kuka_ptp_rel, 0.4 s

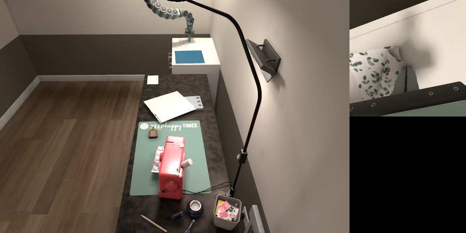R joints -47 5 25 17 46 -30 -55, 575 111 15, 1 0 -100, 100 -10 1, 2. Torso joints 497. Base. Camera 386 -2606 1148, 0 76 -65, 100 -1 0

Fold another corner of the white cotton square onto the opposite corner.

PTP_REL {A1 4.45, A2 -1.36, A3 2.69, A4 3.99, A5 5.44, A6 -2.35, A7 17.22}
GRIP(0.0)
SET_torso({t1 -1.2})
